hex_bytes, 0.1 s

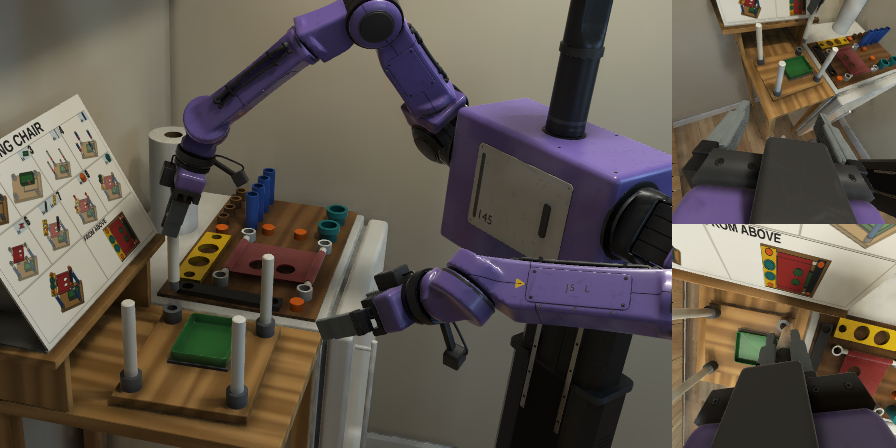R -249 670 1314, -30 95 -6, -21 0 98, 20. L 68 595 940, -61 57 55, 67 0 75, 94. Base. Camera 1735, 3 44 90, 100 -7 0

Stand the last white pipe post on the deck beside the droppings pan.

7F37F6844800800800FFF800800800800800800000800800800
